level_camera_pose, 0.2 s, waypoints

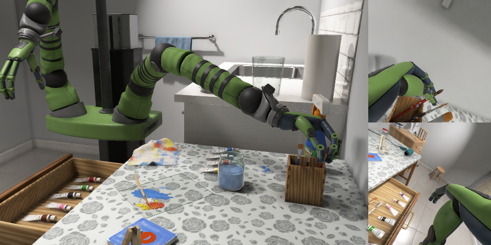R -484 199 1004, 0 100 0, -27 0 -96, 118, tips 15 -28 141, 23 110 144, 6 110 144. L 321 289 703, 11 48 -87, -99 12 -6, 5, tips 15 -32 146, 23 -51 144, 6 -52 144. Camera 423, 0 29 96, 100 0 0
R379550501500600500473500404118t500500500i500500500m500500500 L580572426511548413401512494005t500500500i500500500m500500500

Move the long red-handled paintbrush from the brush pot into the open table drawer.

L580569425511548413401512494000t500494500i499505498m500503498
